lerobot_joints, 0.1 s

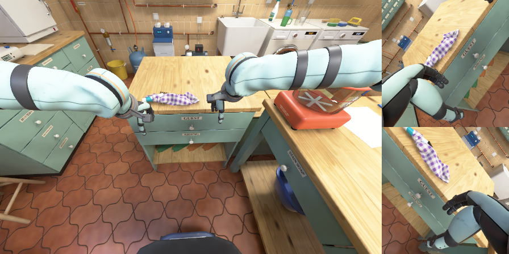R joints 121 64 -98 111 100 -74 93, 551 -123 919, -14 -1 -99, 99 9 -14, 58, tips 13 4 105, 18 74 105, 4 74 105. L joints 123 69 -100 124 92 -72 99, 510 123 917, -7 1 -100, -98 17 7, 54, tips 13 -6 105, 17 -72 106, 3 -73 106. Torso joints 142. Base. Head -3 34. Camera 217 -6 1245, 65 -4 -76, -5 -100 1
{"right_j1.pos": 121.4, "right_j2.pos": 63.8, "right_j3.pos": -98.3, "right_j4.pos": 111.3, "right_j5.pos": 100.1, "right_j6.pos": -73.9, "right_j7.pos": 93.4, "right_grip.pos": 72, "right_thumb_x.pos": 12.8, "right_thumb_y.pos": 3.8, "right_thumb_z.pos": 104.7, "right_index_x.pos": 18.0, "right_index_y.pos": 74.1, "right_index_z.pos": 105.0, "right_middle_x.pos": 3.5, "right_middle_y.pos": 74.3, "right_middle_z.pos": 105.1, "left_j1.pos": 123.4, "left_j2.pos": 68.8, "left_j3.pos": -100.3, "left_j4.pos": 124.1, "left_j5.pos": 91.6, "left_j6.pos": -71.5, "left_j7.pos": 99.4, "left_grip.pos": 67, "left_thumb_x.pos": 12.8, "left_thumb_y.pos": -5.8, "left_thumb_z.pos": 104.7, "left_index_x.pos": 17.4, "left_index_y.pos": -72.3, "left_index_z.pos": 105.7, "left_middle_x.pos": 3.1, "left_middle_y.pos": -73.2, "left_middle_z.pos": 105.6, "t1.pos": 141.7, "forward.pos": 0.0, "left.pos": 0.0, "turn_left.pos": 0.0, "pan.pos": -3.0, "tilt.pos": 34.4}

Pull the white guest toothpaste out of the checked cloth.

{"right_j1.pos": 121.4, "right_j2.pos": 63.8, "right_j3.pos": -98.3, "right_j4.pos": 111.4, "right_j5.pos": 100.2, "right_j6.pos": -73.9, "right_j7.pos": 93.4, "right_grip.pos": 72, "right_thumb_x.pos": 12.8, "right_thumb_y.pos": 3.4, "right_thumb_z.pos": 104.6, "right_index_x.pos": 18.0, "right_index_y.pos": 74.0, "right_index_z.pos": 105.0, "right_middle_x.pos": 3.5, "right_middle_y.pos": 74.5, "right_middle_z.pos": 105.1, "left_j1.pos": 123.4, "left_j2.pos": 68.9, "left_j3.pos": -100.3, "left_j4.pos": 124.2, "left_j5.pos": 91.7, "left_j6.pos": -71.5, "left_j7.pos": 99.4, "left_grip.pos": 67, "left_thumb_x.pos": 12.9, "left_thumb_y.pos": -6.5, "left_thumb_z.pos": 104.7, "left_index_x.pos": 17.4, "left_index_y.pos": -72.0, "left_index_z.pos": 105.7, "left_middle_x.pos": 3.3, "left_middle_y.pos": -73.9, "left_middle_z.pos": 106.0, "t1.pos": 141.7, "forward.pos": 50.0, "left.pos": 19.2, "turn_left.pos": 0.0, "pan.pos": -3.0, "tilt.pos": 34.5}
